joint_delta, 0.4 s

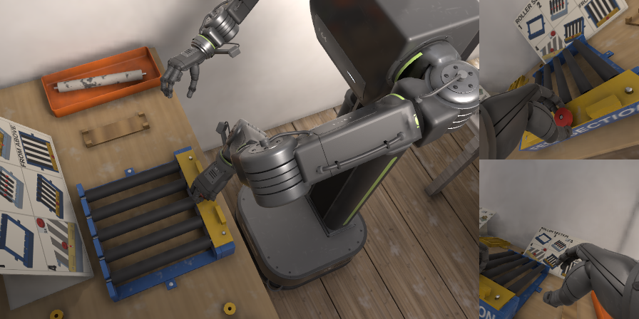R joints -30 49 -10 125 -8 -9 70, 398 -202 982, 43 51 -75, 86 2 51, 50, tips 12 8 105, 20 70 106, 5 71 105, -9 33 56, -18 33 50. L joints 85 2 -141 104 -144 71 -35, 420 28 879, 0 0 -100, -97 -23 0, 30, tips 13 -18 104, 21 -61 105, 4 -61 105, -9 -36 47, -18 -35 43. Torso joints 866. Base. Camera 601 460 1905, -25 -41 -88, -91 41 7

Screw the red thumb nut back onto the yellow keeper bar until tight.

R500500500500500499500501t500500500i500500500r500500500l500501500 L500500500500500500500514t500508500i499493500m501493500r500502505l500501504 B500500500
